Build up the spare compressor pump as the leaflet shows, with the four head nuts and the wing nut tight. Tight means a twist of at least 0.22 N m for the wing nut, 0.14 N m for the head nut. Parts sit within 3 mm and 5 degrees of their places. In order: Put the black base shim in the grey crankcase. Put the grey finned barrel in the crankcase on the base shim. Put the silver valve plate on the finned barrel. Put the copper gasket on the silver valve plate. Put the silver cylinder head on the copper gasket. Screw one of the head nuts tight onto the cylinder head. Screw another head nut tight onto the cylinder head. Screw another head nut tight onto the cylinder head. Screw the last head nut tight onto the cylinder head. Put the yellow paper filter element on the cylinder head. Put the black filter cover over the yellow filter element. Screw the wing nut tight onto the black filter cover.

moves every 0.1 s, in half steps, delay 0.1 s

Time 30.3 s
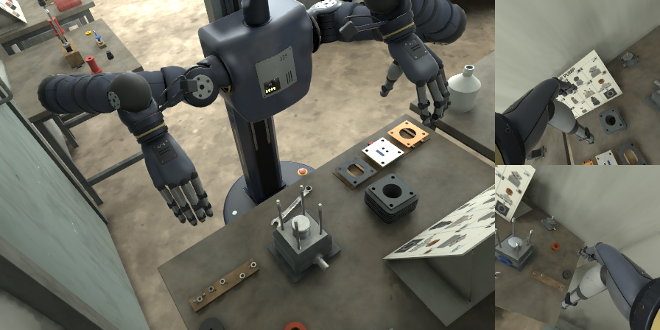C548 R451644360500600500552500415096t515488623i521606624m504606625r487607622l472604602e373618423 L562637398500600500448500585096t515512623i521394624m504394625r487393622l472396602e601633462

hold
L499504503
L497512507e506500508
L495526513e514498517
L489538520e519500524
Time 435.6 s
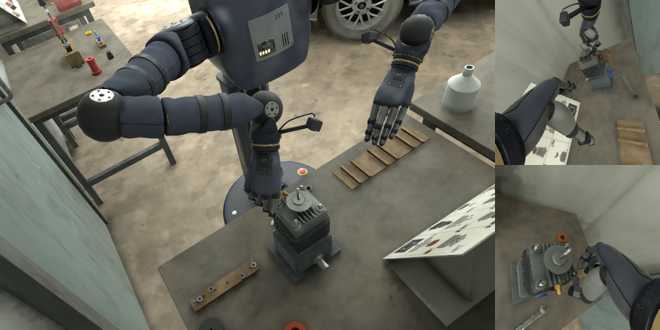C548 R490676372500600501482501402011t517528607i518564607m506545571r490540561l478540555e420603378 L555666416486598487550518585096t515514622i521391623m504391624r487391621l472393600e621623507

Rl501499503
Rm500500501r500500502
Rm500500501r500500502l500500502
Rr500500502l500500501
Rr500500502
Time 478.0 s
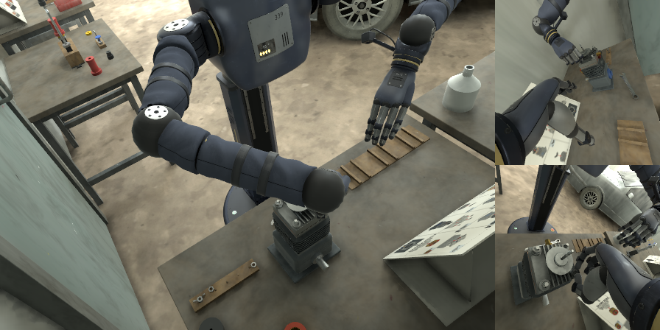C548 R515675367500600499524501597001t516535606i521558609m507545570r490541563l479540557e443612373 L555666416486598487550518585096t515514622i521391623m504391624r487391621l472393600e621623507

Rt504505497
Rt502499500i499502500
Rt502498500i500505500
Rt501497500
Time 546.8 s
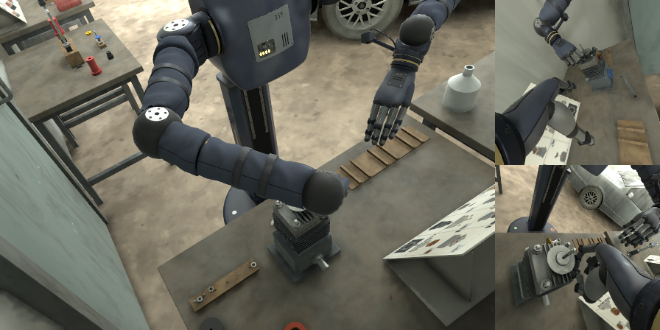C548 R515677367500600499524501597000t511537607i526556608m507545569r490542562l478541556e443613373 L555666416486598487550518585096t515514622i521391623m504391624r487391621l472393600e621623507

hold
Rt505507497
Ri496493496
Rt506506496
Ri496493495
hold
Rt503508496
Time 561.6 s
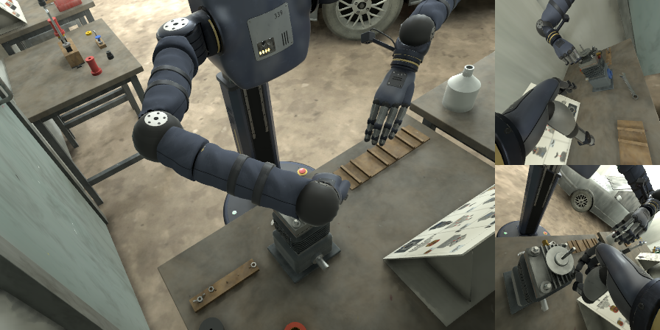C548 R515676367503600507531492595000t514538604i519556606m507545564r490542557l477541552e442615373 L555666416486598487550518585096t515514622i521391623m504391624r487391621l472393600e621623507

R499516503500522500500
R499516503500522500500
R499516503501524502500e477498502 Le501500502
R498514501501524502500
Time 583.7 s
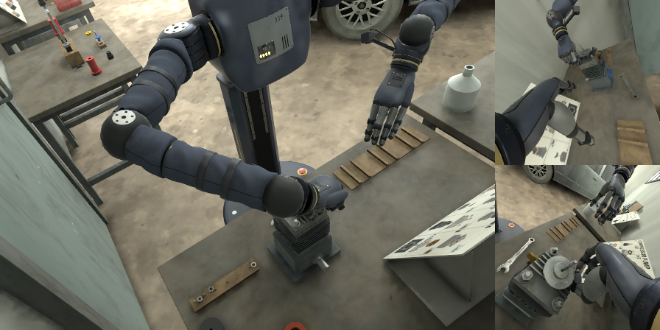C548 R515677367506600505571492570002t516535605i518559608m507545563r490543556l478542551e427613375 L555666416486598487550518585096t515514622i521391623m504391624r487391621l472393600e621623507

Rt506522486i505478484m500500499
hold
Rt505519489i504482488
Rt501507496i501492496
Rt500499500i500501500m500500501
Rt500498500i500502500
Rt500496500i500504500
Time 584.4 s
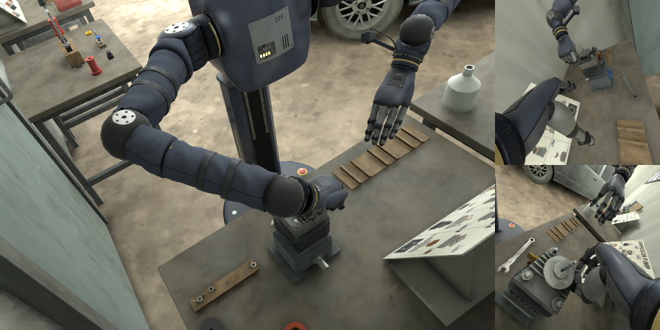C548 R515677367506600505571492570002t515535606i518559608m507545563r490543556l478542551e427613375 L555666416486598487550518585096t515514622i521391623m504391624r487391621l472393600e621623507

Rt500495500i499505500
Rt501495501i499505500m500499504r500498504l500500502
Rm500499507r500499503l501498505
Rm500499507r500497504l501497505
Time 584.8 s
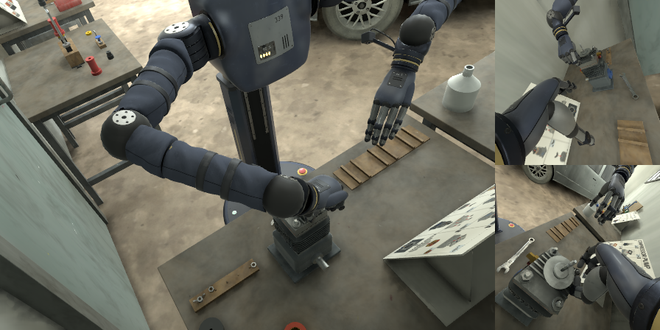C548 R515677367506600505571492570010t516529606i517564608m507544565r490542557l478542551e427614375 L555666416486598487550518585096t515514622i521391623m504391624r487391621l472393600e621623507

R501492502t501500500i500501499m500500506r500499505l501498504
R502482499i500500499l500500503
R501470494498502501500m500500502r500501503l500500503
R502462489499504503500m500500501r500500502
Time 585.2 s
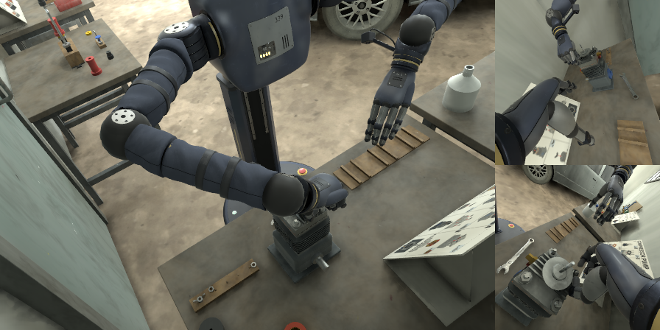C548 R515675367506600505571492570012t517528606i517566608m507544573r490540563l479539557e427613375 L555666416486598487550518585096t515514622i521391623m504391624r487391621l472393600e621623507

R501464470496510505500r500500502
R496474452494518509500
R479486449494526509500e491478504
R464492455496530505500
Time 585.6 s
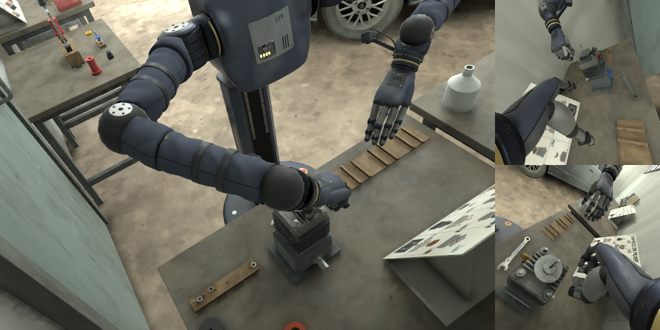C548 R514668360502600502577497564012t517528606i517566608m507543574r490540566l478539559e427609375 L555666416486598487550518585096t515514622i521391623m504391624r487391621l472393600e621623507

R455496460498532501500
R453500464500534500500
R450502467500534500500
R450502469498534501500e449494518
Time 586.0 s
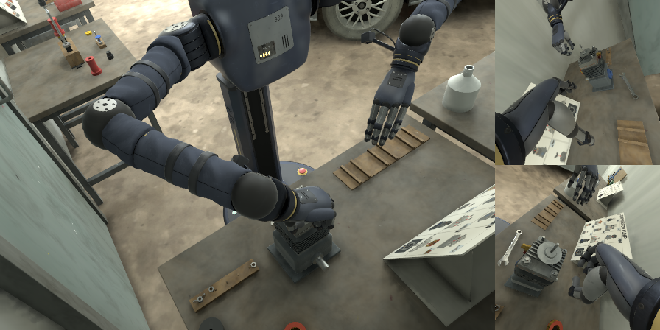C548 R506667351500600501590499544011t517528606i517566608m507543574r490540566l478539559e419608377 L555666416486598487550518585096t515514622i521391623m504391624r487391621l472393600e621623507

R452508480498534501500
R451518493500534500500
R450530505500534500500
R450534515500534500500
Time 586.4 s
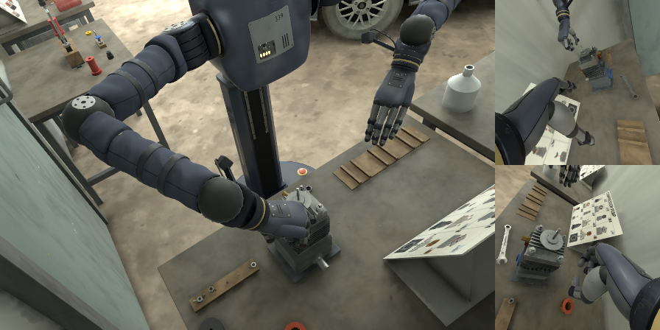C548 R495669347500600500598500519011t517528606i517566608m507543574r490540566l478539559e407608382 L555666416486598487550518585096t515514622i521391623m504391624r487391621l472393600e621623507

R453536523500534500500
R454536525500534500500
R453538523500534500500
R452540521500534500500
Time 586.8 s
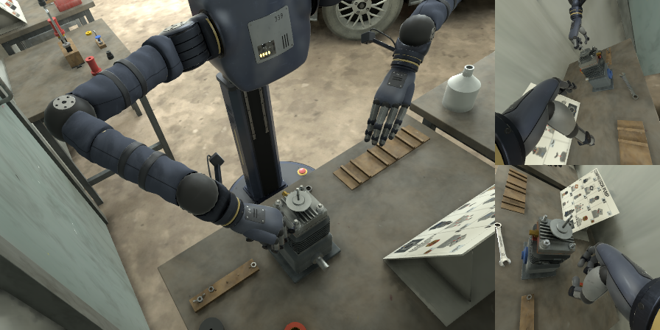C548 R484677351500600500600500493011t517528606i517566608m507543574r490540566l478539559e394611389 L555666416486598487550518585096t515514622i521391623m504391624r487391621l472393600e621623507

R453540520500534500500e450532540
R456542521500534500500
R465552520499528498500
R477560516499524498500
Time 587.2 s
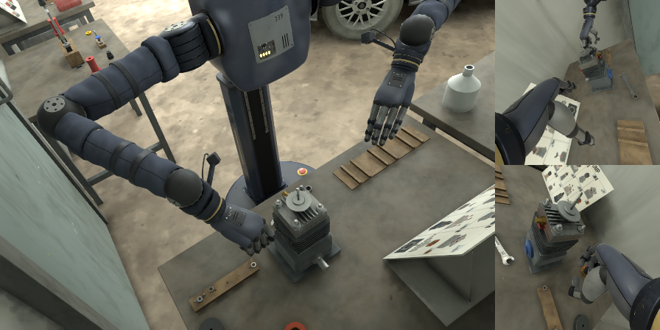C548 R474686355500600500595500468011t517528606i517566608m507543574r490540566l478539559e384616398 L555666416486598487550518585096t515514622i521391623m504391624r487391621l472393600e621623507

R485568513499520498500
R490572510498516497500
R491576511498514497500
R492574510498514497500
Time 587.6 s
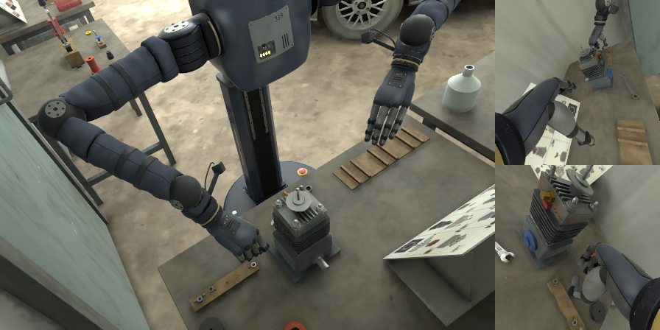C548 R470701358502600499588497453011t517528606i517566608m507543574r490540566l478539559e382619400 L555666416486598487550518585096t515514622i521391623m504391624r487391621l472393600e621623507

R497566509498512497500
R500556507
R499540503499502498500
R497528499
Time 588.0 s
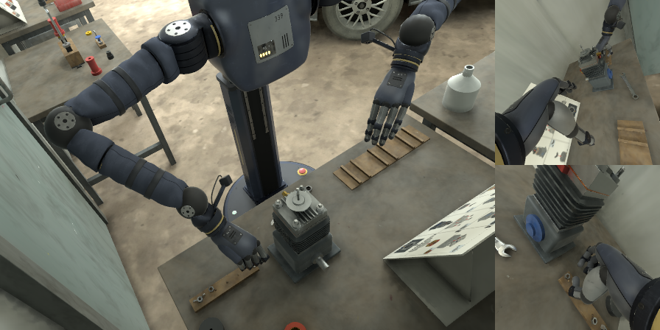C548 R469715360504600498585495447011t517528606i517566608m507543574r490540566l478539559e385623397 L555666416486598487550518585096t515514622i521391623m504391624r487391621l472393600e621623507

R497514499
hold
hold
hold
R500500500
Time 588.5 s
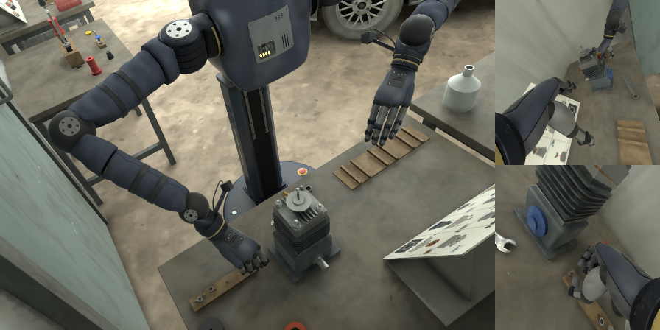C548 R469719360505600497584495446011t517528606i517566608m507543574r490540566l478539559e386625396 L555666416486598487550518585096t515514622i521391623m504391624r487391621l472393600e621623507

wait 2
R502502499
R502504499
R503508498
R503512498
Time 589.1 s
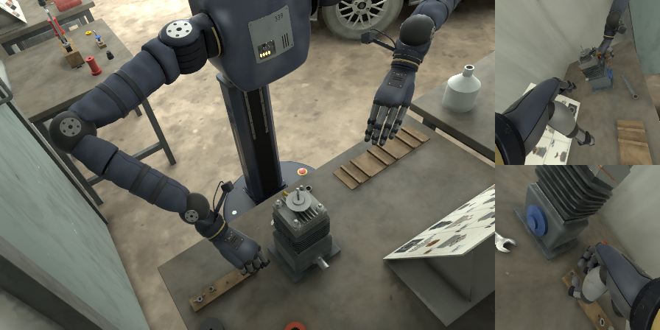C548 R469720360505600497584495446011t517528606i517566608m507543574r490540566l478539559e386625396 L555666416486598487550518585096t515514622i521391623m504391624r487391621l472393600e621623507

R503514498
R501516497
R502516499
R501514502
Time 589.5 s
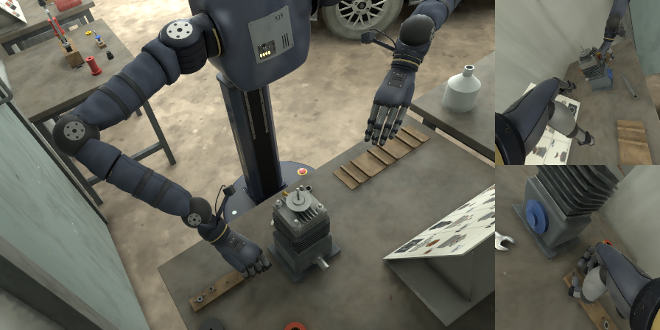C548 R470723359505600497584495446011t517528606i517566608m507543574r490540566l478539559e388627395 L555666416486598487550518585096t515514622i521391623m504391624r487391621l472393600e621623507

R500510500
R502506499
R502502499
hold
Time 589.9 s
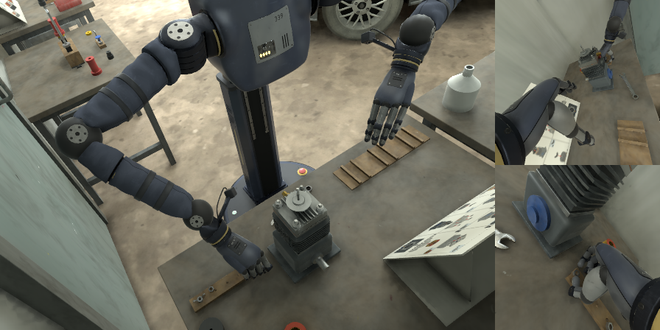C548 R470725359505600497584495447011t517528606i517566608m507543574r490540566l478539559e389628394 L555666416486598487550518585096t515514622i521391623m504391624r487391621l472393600e621623507

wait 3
R500502500
R500504500
hold
R500502500
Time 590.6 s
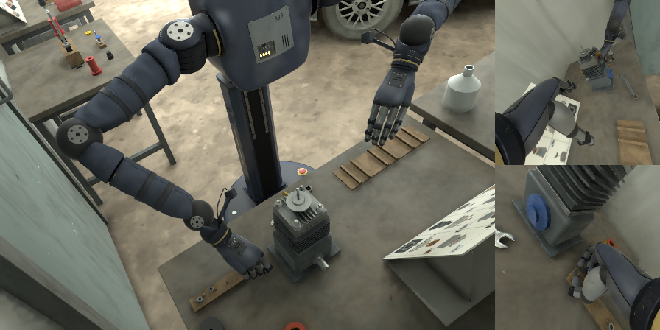C548 R470726359505600497584495446011t517528606i517566608m507543574r490540566l478539559e389629394 L555666416486598487550518585096t515514622i521391623m504391624r487391621l472393600e621623507

R500502500
R500504500
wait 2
R500502500t501503501i501496500
Rt501504501i501495500
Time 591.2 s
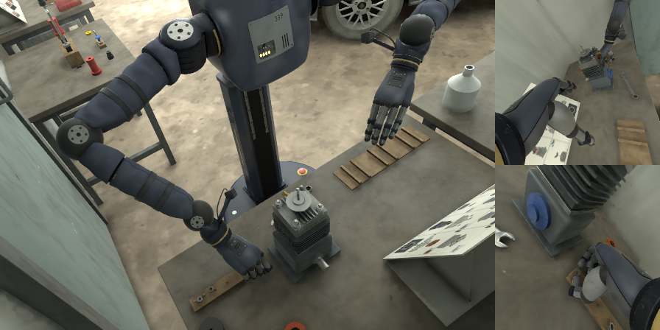C548 R470726359505600497584495446011t517528606i517566608m507543574r490540566l478539559e389629394 L555666416486598487550518585096t515514622i521391623m504391624r487391621l472393600e621623507

R498502501i500495500
Rt500503500i500495500
Ri500495500
Rt500502500i501495500
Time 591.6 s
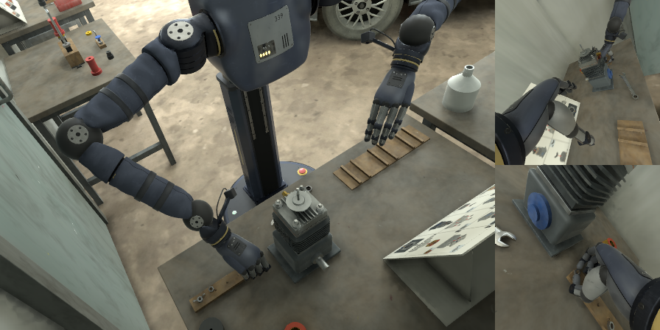C548 R470726360505600497584495446004t517533606i518559608m507543574r490540566l478539559e389629394 L555666416486598487550518585096t515514622i521391623m504391624r487391621l472393600e621623507

R500500500t500498501i500499500
Rt500501499i500498498m500500499r500500499l500500499
R500502500m500500497r500500497l501500497
Rt501504499i501497499
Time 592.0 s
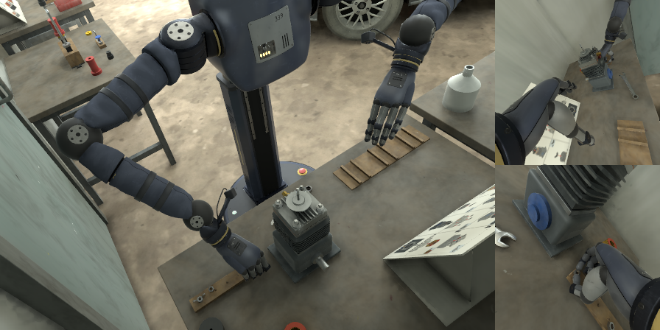C548 R470726360505600497584495446003t517533606i518558607m507544573r490540565l478539559e389629394 L555666416486598487550518585096t515514622i521391623m504391624r487391621l472393600e621623507

R500502500m500500497r500500497l501501497
Rm500500497r500500497
Rt500502499m500500497l500500498
R500502500i500496498m500500497r500501497l500500498
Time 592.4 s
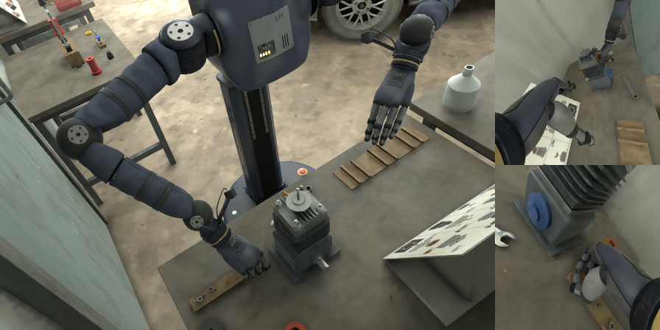C548 R470726360505600497584495446002t518534606i519558608m507544569r490540561l479540555e389629394 L555666416486598487550518585096t515514622i521391623m504391624r487391621l472393600e621623507

hold
R500500500m500501498l500501499
R500498500
R500494500
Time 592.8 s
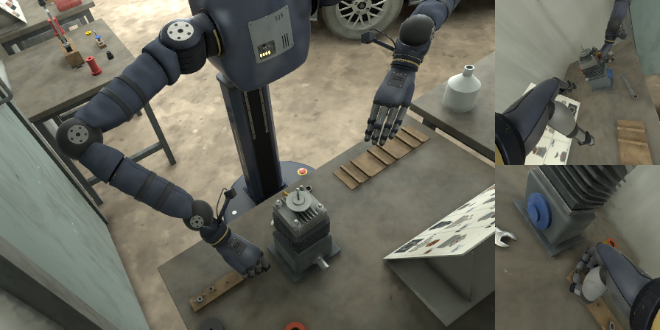C548 R470726360505600497584495446002t517534606i518558608m507544566r490541559l479540553e389629394 L555666416486598487550518585096t515514622i521391623m504391624r487391621l472393600e621623507

R498488501
R498482501
R497482499
R499480498
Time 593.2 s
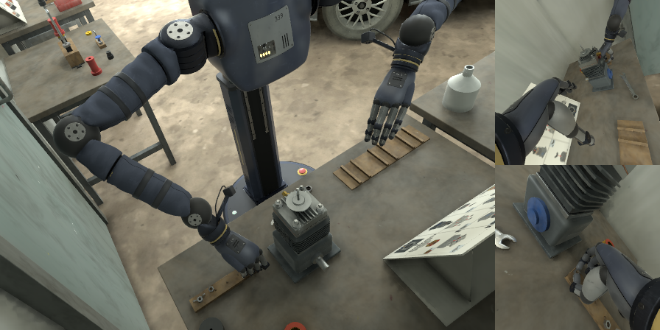C548 R469723360505600497584495446002t518534606i518558608m507545566r490541559l479541553e388627395 L555666416486598487550518585096t515514622i521391623m504391624r487391621l472393600e621623507

R500478500
R502476499
R503476498
R503478498500498500500
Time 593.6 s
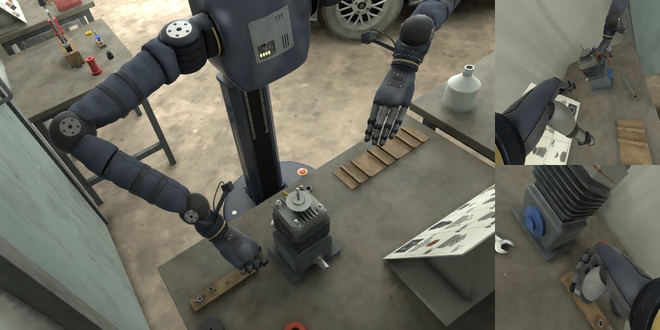C548 R470718359505600497584494446002t518534606i518558608m507545566r490541559l479541553e386625396 L555666416486598487550518585096t515514622i521391623m504391624r487391621l472393600e621623507

R505470497500496500500
R507456493500496500500
R510440490500494500500
R512428489500492500500
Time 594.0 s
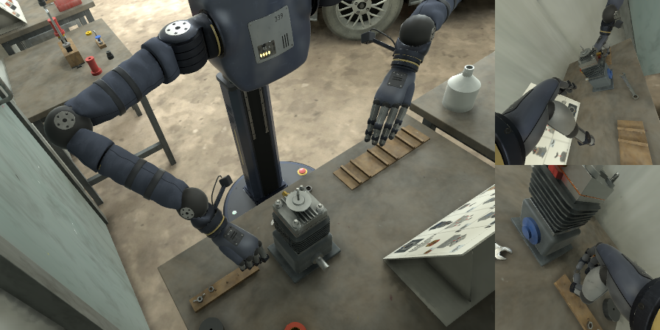C548 R471710358505600497586494449002t518534606i518558608m507545566r490541559l479541553e385622397 L555666416486598487550518585096t515514622i521391623m504391624r487391621l472393600e621623507

R515426487500490500500
R516428484500490500500
R516430484501492502500
R515432487503492501500
